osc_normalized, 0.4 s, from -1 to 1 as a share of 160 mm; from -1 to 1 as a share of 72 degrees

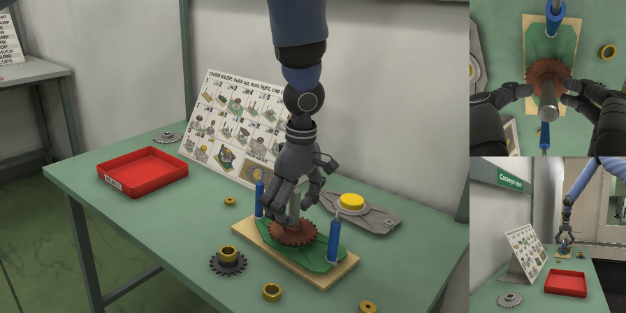R 227 -795 86, 0 0 -100, -74 68 0, 46, tips 0 -35 159, 15 34 160, -15 33 160. Base. Camera -477 -731 562, 90 8 -44, 9 -100 0

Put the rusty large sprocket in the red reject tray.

[0.005, 0.002, -0.199, 0.000, 0.000, 0.000, 0.39, 0.000, 0.000, 0.000, 0.000, 0.000, 0.000, 0.000, 0.000, 0.000, 0.000, 0.000, 0.000]
